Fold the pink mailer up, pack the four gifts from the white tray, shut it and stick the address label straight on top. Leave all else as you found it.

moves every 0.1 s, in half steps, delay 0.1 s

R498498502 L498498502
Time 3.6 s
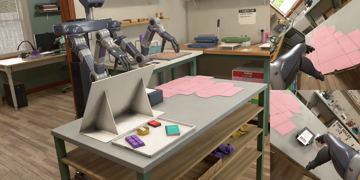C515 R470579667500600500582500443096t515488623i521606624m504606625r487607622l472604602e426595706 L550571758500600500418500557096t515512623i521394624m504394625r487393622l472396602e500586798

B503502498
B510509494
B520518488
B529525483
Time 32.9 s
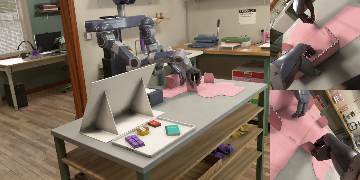C515 R579618690514598489563500578000t516540623i522552625m504552625r488550622l472549610e493578710 L558625740492599506430490571065t515493625i520412625m504414625r487416622l472414610e529615819

R496494502498502496500 Lt500502500
R492486506493502490500 Li501497501
R485482513487502487500 Lt500501500
R479480517485504483500
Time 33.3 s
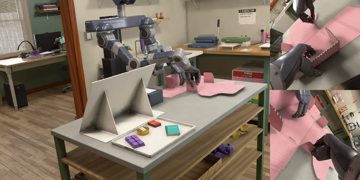C515 R578617691518597485563500578000t516540624i522552625m503552625r487550622l472549610e489585712 L558625740492599506430490571069t515496624i520412625m504414625r487416622l472414610e529615819

R473480522485504479500
R467484526483504479500
R464488532481504479500
R462494536481502479500
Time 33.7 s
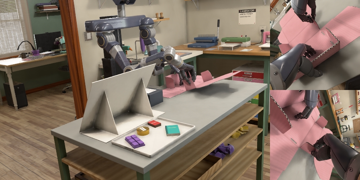C515 R573613695533590471565500576000t516539624i521551625m503551624r487550621l472549610e477599719 L558625740491599506431490571069t515497624i521414626m504414625r487416622l472414610e529615819

R462502536483502479500
R462512534483504481500
R462520534483504481500
R464526532485502483500
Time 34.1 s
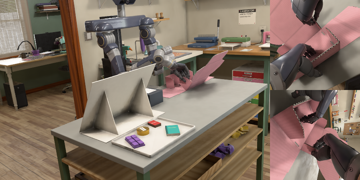C515 R566612701546578458567500575000t514539624i521551625m503551624r487551622l472549610e467607726 L558625740491599506431490571069t515497624i521413626m504414625r487416622l472414610e529615819

R469528526487502485500
R477528519487504487500
R485522511
R492516504500500500500
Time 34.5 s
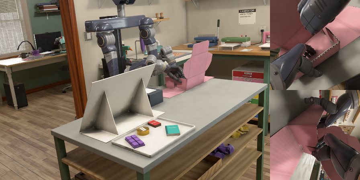C515 R561615706556564448568500573000t513539624i521551625m503551624r487551622l472549610e453614737 L558625741491599506431490571070t515497624i521413626m504413625r487416622l472414610e529615819

R498512500502500502500
hold
Rt506530485i498485492m501494497r501494497
R500516498t506525489i498488494m501495498
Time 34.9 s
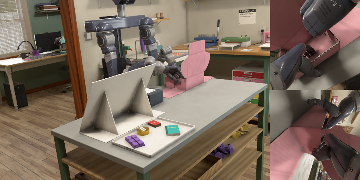C515 R560615706557563447568500573000t513539624i521551625m503551624r487551622l472549610e452614738 L558625741492599506431490571070t515497624i521413626m504413625r487416622l472414610e529615819

R500522498504502504500t505521492i498490496m501497499r501495498
R502534498504502506500t505519493r501496498
R504544496506502508500t506517494i500492497m501497499
R506552492506502508500t507516494m500498499r501496498
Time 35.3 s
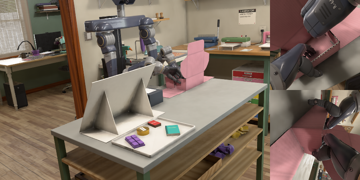C515 R560616707557563447568500573000t512539624i521551625m504552625r487551622l472549610e451614739 L558625741492599506431490571070t515497624i521411626m504413625r487416622l472414610e529615819

R507554486504502508500t507515495i499493497r500497499 Li500499500
R507548488502502506500t505514495r500499500 Lt500499500
R505532490500502500500i500494498m500497499l502498499
Rt504514496
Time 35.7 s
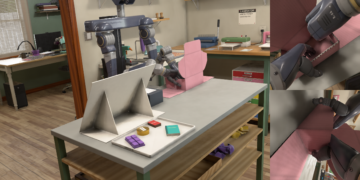C515 R560621707555565448569500572000t512538624i520551625m504552624r487551621l471551610e451614739 L557625741492599506431490571070t515497624i521411625m504414625r487416622l472414610e529615819

Rt504513496
R505530490
hold
hold
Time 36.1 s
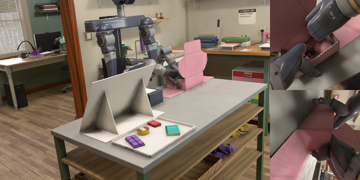C515 R560621707555565448569500572000t512538624i521551625m504552625r487552622l471551610e451615739 L557625741492599506431490571069t515497624i521411625m504414625r487416622l472414610e529615819

R507522486492500492500t504516494i499493497r501498499 Li500498500
R509514483485500485500t506526488i499487494m501494497r501496498l502498499 L498516502
R509516485t506532484i498484492m501492496 L494470506
R505520490494500494500 L495416512506502504500t500497500i500502500m500502500r500498500l500498500
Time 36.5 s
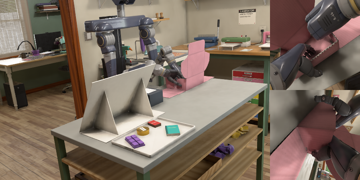C515 R561620706558559444569500572000t513539624i522550625m504552625r488552622l471551610e450615740 L557624741490599508431488571071t515496624i521409625m504413625r487416622l472414610e529615819

R504520492 L509392526496510498500t500489500i500507500m500504500
L524404543488518495500t501488500i500507500m500504500r500502500l500503500
Ri495486493 L548434561477526491500t500495500i500506500m500505500r500504500l501503500
L568460576467534486500t500496500i500505500m500505500r500505500l500506499
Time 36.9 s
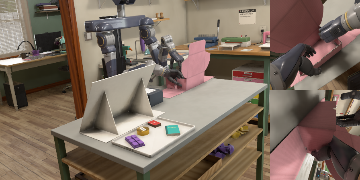C515 R561620705558559444569500572000t514539624i524550625m504551625r488552622l471551610e449615740 L561603748494600501438495578056t515487624i521415625m504417625r487416622l472415610e539612813

L579478588461538484500t500497500i500505500m500505500r500505500l500502499
L583488593459540482500i500505500m500505500r500505500l500503500
L589496591459540478500t500497500i500505500m500505500r500505500l500505500
L595504585459540478500t500497500i500505500r500504500
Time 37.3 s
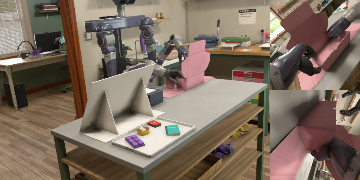C515 R561620705559558444569500572000t515538624i526549624m504551624r488551621l472551610e449615741 L579599767503596472464527589046t515484624i521422625m504423625r487422622l472419609e527615824

L600518576461540482500t500494499i500503500m500501500
L602530570463536482500t500498500i500502500
L594530565467532484500t500494499i500503500m500502500e572478528
L586524563471528486500t500501500i500501500m500500501e580470534
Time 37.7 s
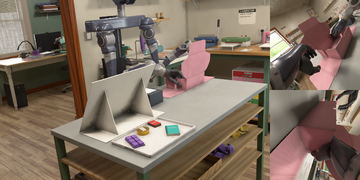C515 R561620705559558444569500572000t515538624i526549624m504551624r488551621l472551610e449615741 L601602784504582444495557582039t515480624i521425625m504425625r487425622l472423609e534613827

L577522560473526487500
L565522546479522489500i500499500m500499500
L552522535483516491500
L546522529486514493500
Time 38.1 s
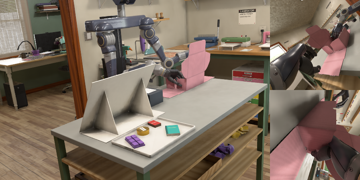C515 R561620705558558444569500572000t515538624i526549624m504551624r488551621l472551610e449615741 L617606796499570428516571569039t515480624i521426625m504426625r487425622l472423609e552606833

L544520530486516493500
L540518526488514493500e562440533
L523510515e534462526
Le509490510
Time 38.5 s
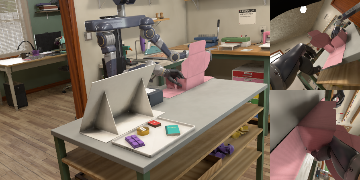C515 R561620705559558444569500572000t515538624i526549624m504551624r488551621l472551610e449615741 L626610802494561421526577558040t515480624i521426625m504426625r487425622l472423609e566594839

L498502498502500500500
hold
hold
hold
hold
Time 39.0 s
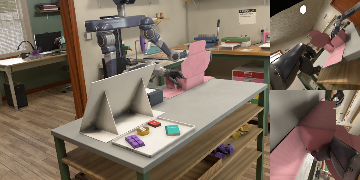C515 R561620705558558444569500572000t515538624i526549624m504551624r488551621l472551610e449615741 L626610802494562422526577559040t515480624i521426625m504426625r487425622l472423609e567593840

L500500496
L500500494
hold
hold
R502522494500500496500 L500498496
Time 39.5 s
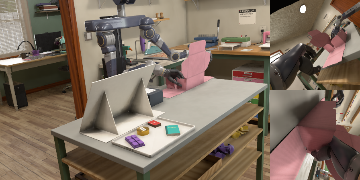C515 R561620705559558444569500572000t515538624i526549624m504551624r488551621l472551610e449615741 L626610802494562422526577559040t515480624i521426625m504426625r487425622l472423609e567593840

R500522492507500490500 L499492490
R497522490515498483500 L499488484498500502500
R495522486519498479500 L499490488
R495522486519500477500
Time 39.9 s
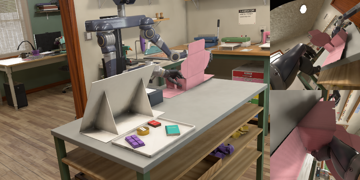C515 R561620705562559448569491572000t514538624i526549624m504551624r488551621l472551610e448615742 L626609800494562421526577558040t515480624i521426625m504426625r487425622l472423609e567593839

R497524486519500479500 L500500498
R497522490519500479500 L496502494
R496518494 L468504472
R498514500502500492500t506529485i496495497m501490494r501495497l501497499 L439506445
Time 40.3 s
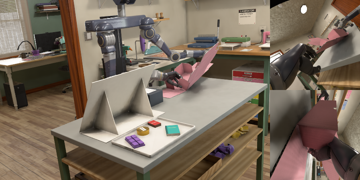C515 R561621702570558457567470568000t513540623i524543622m504553625r488552622l472551610e445615743 L626609799493561421525577558040t515480624i521426625m504425625r487425622l472423609e566594839

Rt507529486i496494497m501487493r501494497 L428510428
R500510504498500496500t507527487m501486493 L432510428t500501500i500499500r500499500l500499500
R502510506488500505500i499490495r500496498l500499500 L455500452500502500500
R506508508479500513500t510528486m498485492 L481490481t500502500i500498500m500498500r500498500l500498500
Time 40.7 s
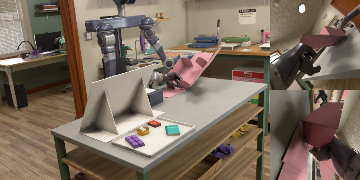C515 R560622702571557458566468568000t510542623i519545623m507554626r488552621l472549609e445615744 L612611785494562422526577559040t515480624i521426625m504425625r487425622l472423609e552606831

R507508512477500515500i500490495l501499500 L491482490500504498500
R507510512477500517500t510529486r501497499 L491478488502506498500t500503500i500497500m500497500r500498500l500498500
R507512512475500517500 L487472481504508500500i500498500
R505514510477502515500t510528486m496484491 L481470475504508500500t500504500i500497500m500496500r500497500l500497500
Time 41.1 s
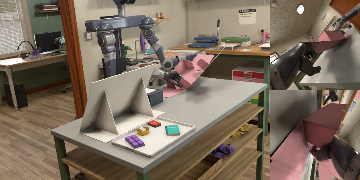C515 R562621703564558450568487572000t512542623i521543622m509554626r488550621l473548609e447615742 L609607781492563422528576559044t515482624i521424625m504424625r487423622l472421609e550607830

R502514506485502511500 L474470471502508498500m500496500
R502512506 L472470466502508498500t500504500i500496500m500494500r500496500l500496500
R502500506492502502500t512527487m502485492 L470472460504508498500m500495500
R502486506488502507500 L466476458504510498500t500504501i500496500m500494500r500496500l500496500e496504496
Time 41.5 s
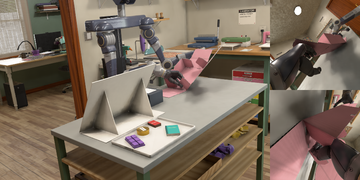C515 R562622704559558444569500573000t511543622i521543622m502553625r488549620l473547609e449615740 L604601775488565425532574559051t515486624i521420625m504419625r487420622l472418609e550607828

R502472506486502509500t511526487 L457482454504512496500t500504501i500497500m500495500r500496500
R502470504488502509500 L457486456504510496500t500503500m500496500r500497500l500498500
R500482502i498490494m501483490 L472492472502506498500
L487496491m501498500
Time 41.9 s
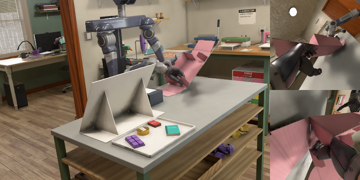C515 R563617705555557439569510572000t512545622i522544623m504554626r488548620l473547609e452614738 L596597765484568428538571558061t515491625i521416625m504414625r487415622l472414609e548608826

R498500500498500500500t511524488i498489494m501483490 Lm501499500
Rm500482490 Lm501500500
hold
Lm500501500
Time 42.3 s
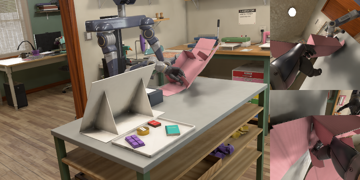C515 R563616705555556439568511572000t512545622i520544622m504554626r488548620l473547609e453614738 L595597764483568428539571558061t515491624i521416625m504413625r487415622l472414609e548608826

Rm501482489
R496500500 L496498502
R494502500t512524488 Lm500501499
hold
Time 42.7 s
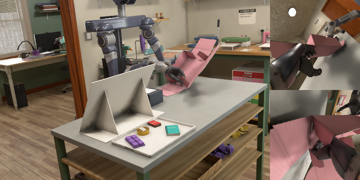C515 R563616705555556439568511572000t512545622i520544622m503554626r488548620l473547609e453614738 L595597764483568428539571558061t515491624i521416625m504415625r487415622l472414609e548608826

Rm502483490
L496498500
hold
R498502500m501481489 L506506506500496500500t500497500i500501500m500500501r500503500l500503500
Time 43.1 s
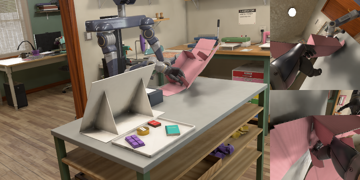C515 R563617705555556439569511572000t512545622i520544622m504554626r488548620l473547609e452614738 L595597764483568428539571558060t515491624i521416625m504416625r487415622l472414609e548609826

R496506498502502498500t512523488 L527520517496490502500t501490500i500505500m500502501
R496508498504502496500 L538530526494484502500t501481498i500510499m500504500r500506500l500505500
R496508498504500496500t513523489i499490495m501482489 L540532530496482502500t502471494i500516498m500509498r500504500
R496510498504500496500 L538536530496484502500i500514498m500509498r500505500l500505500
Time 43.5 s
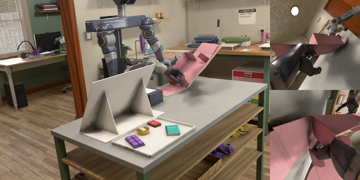C515 R563618705556557439569509572000t512544622i520544622m504554626r488548620l473547609e451614739 L601602768488565425533574559042t516478623i521423625m504419625r487420622l472418609e547609827

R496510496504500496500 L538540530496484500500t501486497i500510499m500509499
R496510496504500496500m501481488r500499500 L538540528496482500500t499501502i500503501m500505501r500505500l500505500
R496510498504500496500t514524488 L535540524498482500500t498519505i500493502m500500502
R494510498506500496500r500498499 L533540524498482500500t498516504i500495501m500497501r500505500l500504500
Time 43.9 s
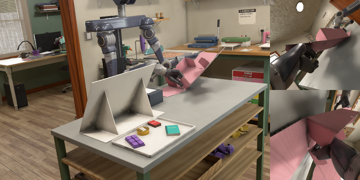C515 R562620704557557441569505572000t511543623i520543622m504554626r488549620l473547609e450615740 L610609773496563422525576560014t517460620i521435624m504429624r487424622l472422609e547609828

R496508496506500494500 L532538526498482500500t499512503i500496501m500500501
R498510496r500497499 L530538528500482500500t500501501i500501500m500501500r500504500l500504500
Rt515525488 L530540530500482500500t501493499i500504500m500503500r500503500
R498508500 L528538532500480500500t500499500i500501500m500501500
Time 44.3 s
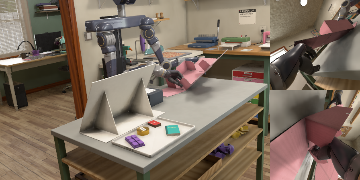C515 R562621704559557443569501572000t511543623i520543622m504553625r488549620l473547609e449615741 L618619779506562422516577562033t515477624i521430625m504428625r487429622l472427609e547609829

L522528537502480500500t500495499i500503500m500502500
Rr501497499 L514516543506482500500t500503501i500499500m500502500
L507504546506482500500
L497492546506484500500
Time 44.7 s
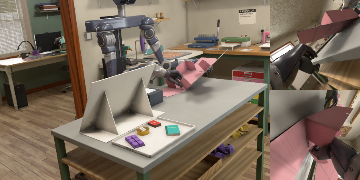C515 R562621704559557443569501572000t511543623i520543622m504553625r488549621l473547609e449615741 L623625788518563424507576564026t515472624i521433625m504430625r487431622l472429609e546609830

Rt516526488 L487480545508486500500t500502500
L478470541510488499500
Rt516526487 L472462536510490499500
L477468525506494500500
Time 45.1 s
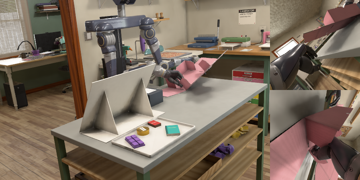C515 R562621704559557443569501572000t511543623i520543622m504553625r488549621l473547609e449615741 L622622799526567431499572569029t515475624i521431625m504431625r487431622l472429609e540611831

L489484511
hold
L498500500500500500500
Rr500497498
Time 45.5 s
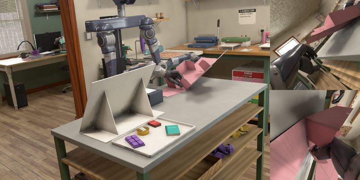C515 R562621704559557443569501572000t511543623i520543622m504553625r488549621l473547609e449615741 L619618802528569433497570571030t515476624i521431625m504431625r487431622l472429609e537612831

L498498500
Rt509513495i500495498m500490495r500498499 L488470505506496506500t500505500i500495500m500494500r500494500l501495500
R498504502t500499500i500499500m500499500r501500500 L471422512519486513500
R498500504t500499500i500502500m500502500r500502501l500502500 L458398506525480519500t500508500i500492500m500492500r500492500l500492500e488502507
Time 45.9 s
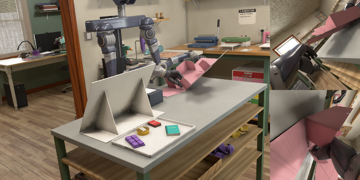C515 R562621704559557443569501572000t511542623i521543623m503553625r487549620l473547609e449615741 L617613803528573437493567574034t515478624i521429625m504428625r487428622l472426609e537612831

R498498504t500498500i500504500m501503500r500503500l500503500 L453400489527478521500t500507500i500493500m500493500r500493500l500493500
R498496502t502497500i500508502m500504500r500504500l499504500 L446414465527480522500t500507500i500493500m500494500r500494500l500494500
R498496502t503492501i500512502m501508500r500509501l499513501 L433428444525480523500t500508500i500492500m500492500r500492500l501494500
Rt505481500i500523503m500515499r500519500l499522501 L426438426525478521500m500495500l500494500
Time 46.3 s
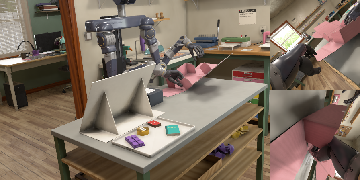C515 R562621705558558443570501572000t510538623i521548623m504557626r488553621l473551609e449615741 L606593799523588459471547583051t515486624i521420625m504420625r487420622l473418609e536613831

Rt505478500i500516501m500512499r500516500 L423444414525480521500t500508500i500492500m500492500r500492500l500492499
R498500500t505480499i500515501m500509500r500509500l501510500 L425456408523482521500t500506500l500495499
Rt503486499r500506500l501506499 L428470404521482519500
Ri500505500l500504499 L432486400521482517500l500499500
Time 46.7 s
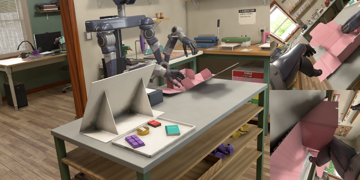C515 R562620705558558443569501572039t517515623i521569625m504571625r488570621l473571610e449615741 L589583781514597480452524584068t515495624i521412625m504412625r487411622l473410609e544610829

Rt500497500r500503500 L436502395519484515500
Rt500501501 L434516396515486513500
Rt499504501 L432528400513488513500e519484443
Rt499506501 L433542408511492509500
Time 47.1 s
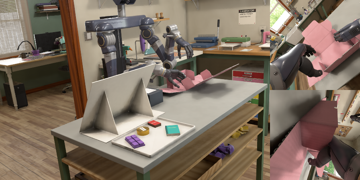C515 R562620705558558443569501572046t517511624i521572625m504572625r488573621l472575609e449615741 L575585758504600495441506580070t515496624i521411625m504411625r487411622l472409608e555604817

Rt499507501 L437556417506494506500
Rt499506500 L453550443502496504500
Rt499506500 L477524477
hold
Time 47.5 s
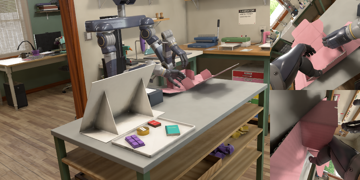C515 R562620705558558443570501572039t516518624i521572625m504572625r488573621l472575609e449615741 L563595743500600500437500578070t515496624i521411625m504411625r487411622l473409609e552605810

Rt499504500 L500500502
hold
Rt500499500i500503500m500503500r500502500l500502500 L500500502t500498500i500502500m500502500r500501500l500502500
R496506502502500502500t500497500i500504500m500504500r500503500l500503500 L524492527492506494500t500495500i500505500m500505500r500505500l500505501
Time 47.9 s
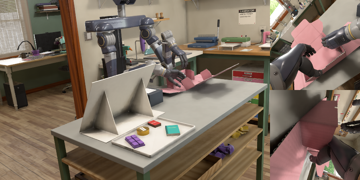C515 R562620705558558443569501572035t515522624i521572625m504572625r488573621l472575609e449615741 L563596743500600500437500578070t515496624i521411625m504411625r487411622l473409609e552606810

R494510508504500508500i500502500m500502500r500502500l500502500 L556482561481514487500t500493500i500507500m500507500r500506500l500507500
R493512512505500512500t500493500i500505500m500505500r500505500l500505500 L573480584475518483500t500498500i500502500m500504500r500507500l500505500
R493512512505500512500t500495500i500501500m500501500r500502500l500502500 L577484590473518481500t500490500i500505500m500502500r500506500l500505500
R493516510505502512500t501489500i500507500m500507500r500507500l500507500 L577494586473518481500t500496500i500505500m500504500l500504500
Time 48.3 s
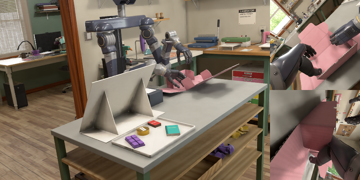C515 R561622706554564445570503572046t514516624i521577625m504577625r488577621l472579609e450615740 L576592756509598485446518583059t515490624i521417625m504417625r487417622l473417609e544610821

R493518510505502512500t501495500i500502500m500501500r500502500l500502500 L577506584475518481500t500496500m500505500r500505500l500505500
R493518510505502512500t501489500i500508500m500508500r500508500l500507500 L579518582475516481500t500497500i500505500m500505500r500505500l500505500
R495518510505502510500t500495500i500502500m500502500r500502500l500503500 L580528578477516483500t500496500i500505500m500505500l500503500
R495520510505500510500t500489499i500508500m500509500r500508500l501506500 L580538578477516483500t500496500m500504500
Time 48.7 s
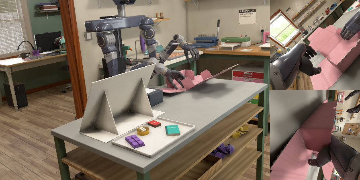C515 R559624708546572448571506571061t515506624i521582625m504582626r487583622l472586609e453614738 L594594774518591463461541583047t515484625i521423625m504422625r487424622l473422609e529615827

R493520510503500510500t500492499 L579542578477516483500t500493499i500504500
R493520510502502508500i502507500 L575544578479516483500t499500500i500501500
Ri502508500l500502499 L571546578479516483500t500499500e538488530
Rt500501500i504509500 L564552571479514485500t500502500i500499500
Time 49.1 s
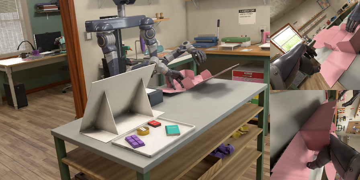C515 R559625709541576450571507570074t515497623i517583625m504589626r487589622l473590609e455613736 L612604791523581446478559578039t515480624i521427625m504425625r487425622l473423609e531614830

Rt500502501i505510500 L556560561481512487500
Rt500503501i506511500 L539574544483512487500
Rt500504501i507512500 L520590527485512487500
Rt500501501 L506596508487510491500
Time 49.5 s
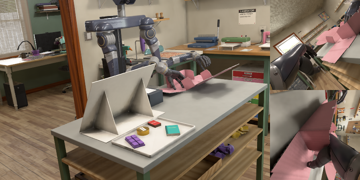C515 R559625709541576450572507570073t515499624i518584625m504589626r487589622l473591608e455613737 L623618803525569432492572569041t515481624i521426625m504425625r487425622l473423609e539611836

Rt500505501i504500501m500499500r500492500l500492501 L497596490490508493500
Rt500509501i503495500m500498500 L489584479492508494500
Rt501514500i502493499m500496499 L484566471496508496500
Rt501513500i502493500 L482544465498506496500
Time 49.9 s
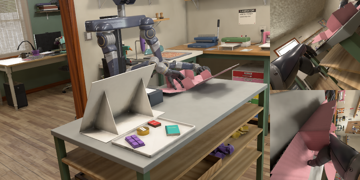C515 R559625710542576450571507570065t515506625i518583625m504588625r487583622l473584609e455613737 L622638800523561424500578563041t515481624i521426625m504425625r487425622l473423609e543609836

Rt500506500i502496500 L482524457500504498500
Rt500503499i503493500m500495500r500494500l500494500 L482496465502506500500
Ri503498500m500493500r500491500l500491500 L483468477506510500500i501498500
Rr500491500l500492500 L487446485506514500500
